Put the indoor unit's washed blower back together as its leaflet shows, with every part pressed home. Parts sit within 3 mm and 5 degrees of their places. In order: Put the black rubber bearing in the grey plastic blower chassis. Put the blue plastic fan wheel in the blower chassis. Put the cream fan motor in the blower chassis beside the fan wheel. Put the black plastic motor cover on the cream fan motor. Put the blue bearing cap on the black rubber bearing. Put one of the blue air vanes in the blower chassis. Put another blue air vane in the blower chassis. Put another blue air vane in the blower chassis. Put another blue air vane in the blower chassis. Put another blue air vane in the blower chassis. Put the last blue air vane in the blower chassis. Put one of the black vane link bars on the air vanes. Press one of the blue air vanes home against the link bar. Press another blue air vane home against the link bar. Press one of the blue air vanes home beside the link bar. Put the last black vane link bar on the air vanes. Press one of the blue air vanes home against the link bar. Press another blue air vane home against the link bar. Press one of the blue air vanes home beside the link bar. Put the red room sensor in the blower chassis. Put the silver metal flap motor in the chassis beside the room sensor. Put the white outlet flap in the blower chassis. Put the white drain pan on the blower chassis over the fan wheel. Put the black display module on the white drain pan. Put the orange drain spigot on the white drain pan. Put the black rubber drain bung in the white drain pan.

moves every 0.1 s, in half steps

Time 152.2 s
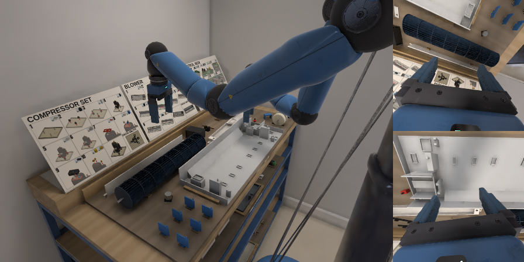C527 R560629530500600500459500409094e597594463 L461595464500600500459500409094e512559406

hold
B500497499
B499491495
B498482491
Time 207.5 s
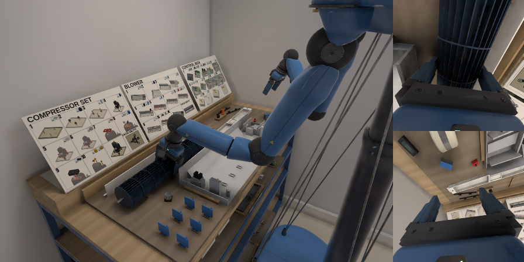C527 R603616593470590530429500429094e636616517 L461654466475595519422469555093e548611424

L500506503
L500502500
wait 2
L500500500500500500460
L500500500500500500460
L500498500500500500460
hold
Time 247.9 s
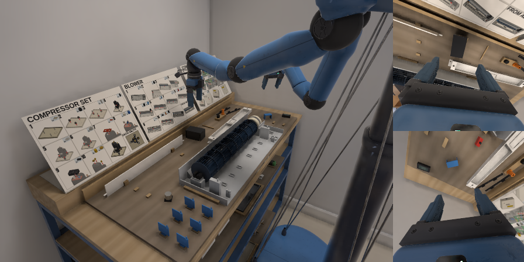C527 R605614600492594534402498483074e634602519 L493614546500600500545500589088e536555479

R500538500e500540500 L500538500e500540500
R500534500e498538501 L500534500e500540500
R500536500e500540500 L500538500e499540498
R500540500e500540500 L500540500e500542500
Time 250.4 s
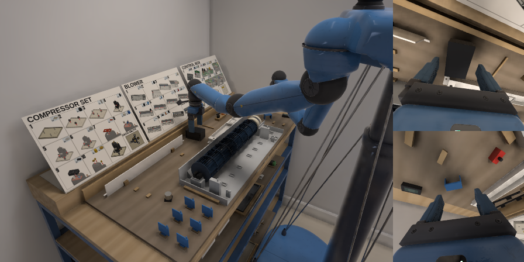C527 R605647600492594534402498483074e633638520 L493650546500600500545500589088e536591479

L497526500
L499518498
L500510500
L500504500
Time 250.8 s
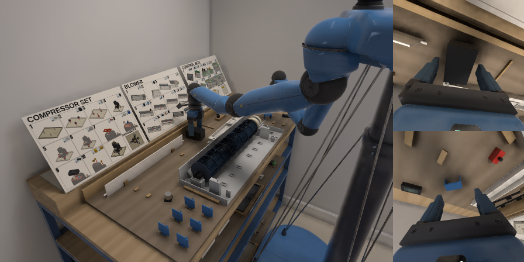C527 R605647601492594534402498483074e633638520 L493654546500600500545500589088e536591479

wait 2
L500500500500500500460
L500500500500500500460
L502500499500500500460
hold
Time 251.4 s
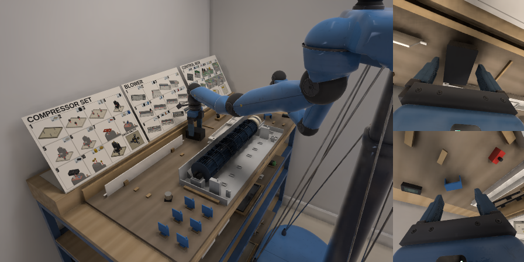C527 R605647600492594534402498483074e633638520 L493655546500600500545500589083e536591479

L500500500500500500460
L500498500502500499460
L500498500502500499490
L500500500500500500490
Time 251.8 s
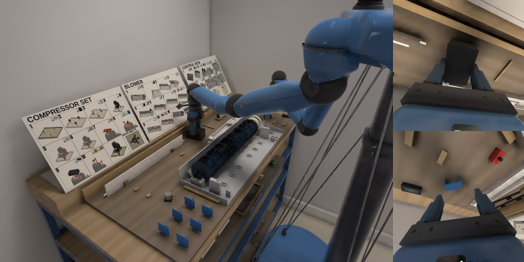C527 R605647600492594534402498483074e633638519 L493655546501600500545499589057e536591478

L500500500500500500490
hold
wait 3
R500498500 L500496500
R500488500e500490500 L500488500e498488501
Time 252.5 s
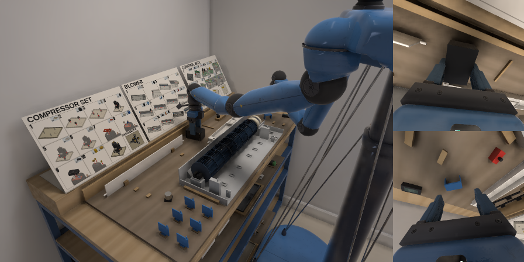C527 R605647600492594534402498483074e633638520 L493655546501600500545499589057e536591479

R502472499e500474500 L500472500e500472500
R502456499e498460501 L502456499e500462500
R502448499e498456504 L500446497e500458500
R500450500e498456504 L500448497e500458500
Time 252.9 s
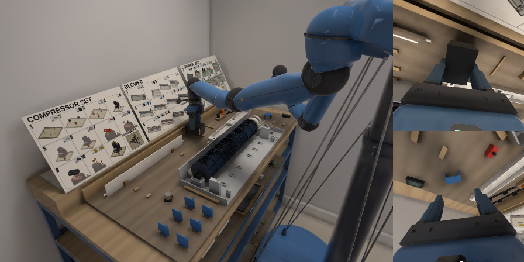C527 R605639601492594534402498483074e633630520 L493647546501600500545499589057e536584478

R500456500e498458501 L500454500e500456500
R499458498e500458500 L500458500e501456502
R500462500e500460497 L500462500e501456502
R502472499e503462493 L500472500e500458503
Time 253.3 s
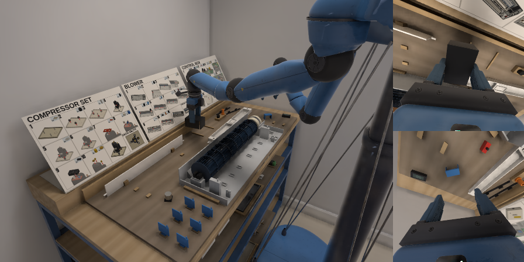C527 R605628601492594534402498483074e633620520 L493636546501600500545500589057e536574478

R502486499
hold
hold
hold
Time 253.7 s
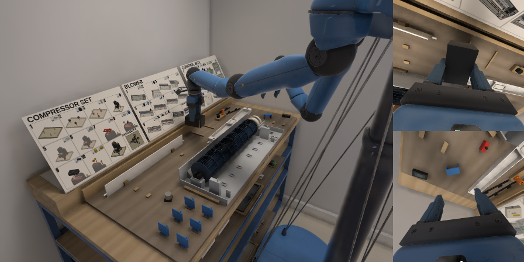C527 R606627600492594534402498483074e633618520 L493635546501600500545499589057e536571479

hold
R500502500 L507496500500492500500
R502506499497500500500 L515494504500482500500
R502510499496500498500 L523492505500474500500
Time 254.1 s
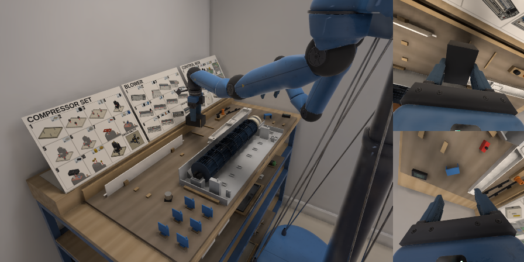C527 R605628600492594533402498483074e633618520 L494634546501600500539499592057e536572479

R501514502496500498500 L529490509498466501500
R501516502494500499500 L531492510498464501500
R503516500 L530490511500464500500
R502514499497500500500 L530492508499464498500
